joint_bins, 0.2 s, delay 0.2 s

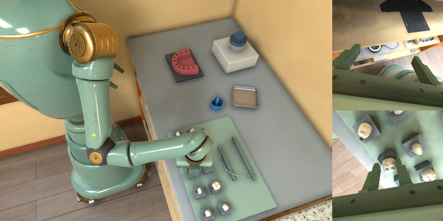R joints -30 16 64 111 87 -133 -36, 69 -575 936, 0 0 -100, 61 -79 0, 33. L joints -12 21 -36 97 -143 39 -54, 267 32 804, 32 -69 -65, -86 -50 11, 110. Torso joints 463. Base. Camera -229 -713 1787, 42 36 -83, 64 -77 -1

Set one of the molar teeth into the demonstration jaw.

120 134 129 134 142 123 141 65 128 128 128 128 128 128 128 255 128 128 128 128
